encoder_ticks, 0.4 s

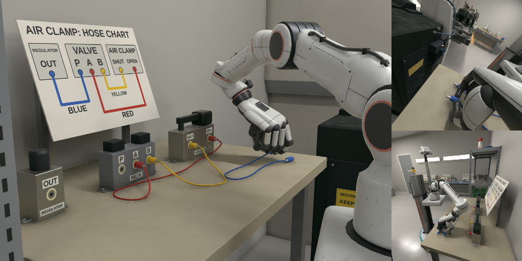R joints 51 64 43 -70 122 108, 382 -604 14, -4 -17 -98, -96 27 0, 0, tips 24 50 154, 27 80 156, 9 61 93, -14 58 83, -30 58 75. Torso joints 497. Base. Camera 146 676 338, 35 -92 -19, -93 -36 0
2627,2780,2537,1251,3439,3277,0,24,50,154,27,80,156,9,61,93,-14,58,83,-30,58,75,497,0,0,2048

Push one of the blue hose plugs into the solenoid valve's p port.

2575,2625,2729,1251,3367,3273,0,27,67,146,29,64,148,9,64,89,-14,60,79,-30,59,72,497,0,0,2048
